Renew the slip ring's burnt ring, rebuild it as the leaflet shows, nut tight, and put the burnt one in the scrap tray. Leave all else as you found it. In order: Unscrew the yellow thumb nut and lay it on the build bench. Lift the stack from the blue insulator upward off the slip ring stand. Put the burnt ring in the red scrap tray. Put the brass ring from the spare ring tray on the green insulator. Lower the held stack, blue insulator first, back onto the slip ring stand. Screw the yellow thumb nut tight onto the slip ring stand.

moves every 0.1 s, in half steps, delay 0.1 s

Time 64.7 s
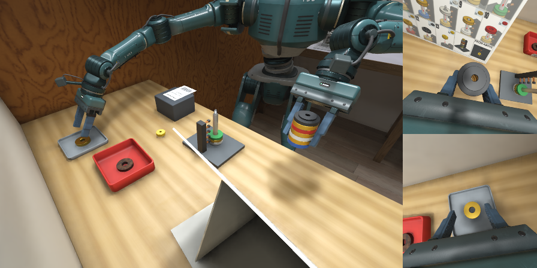C538 R396602382458582461431499573066e459543465 L551572332458582460431499572048e647531367

R491536496
R497528500
R500520500
R500512500
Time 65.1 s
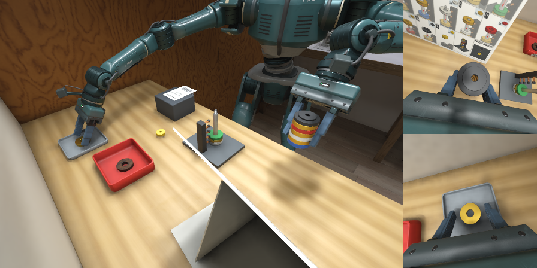C538 R395608381458582461431499573066e461546462 L551572332458582460431499572048e647531367

hold
hold
hold
R500498500500500500460
R500498500500500500460
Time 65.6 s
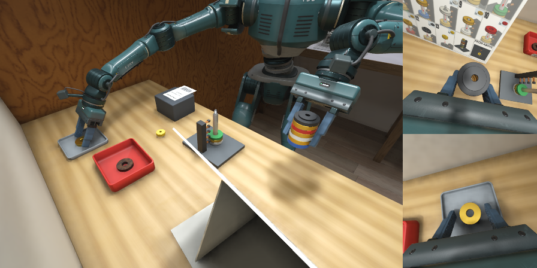C538 R395609381457582461431499573065e461547461 L551572332458582460431499572048e647531367

R500500500500500500460
R500500500500500500460
R499500502500500500460
R499500502500500500490
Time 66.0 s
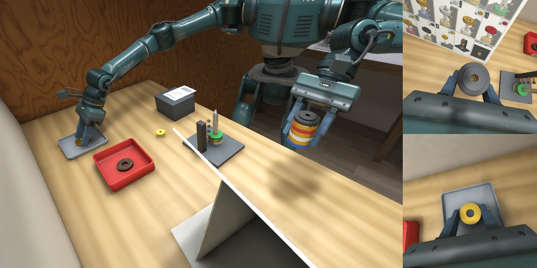C538 R395609381457582461431499573047e462547461 L551572332458582460431499572048e647531367

R500494500500500500490
R502480501500500500490
R500458500
R498436499
R500434497
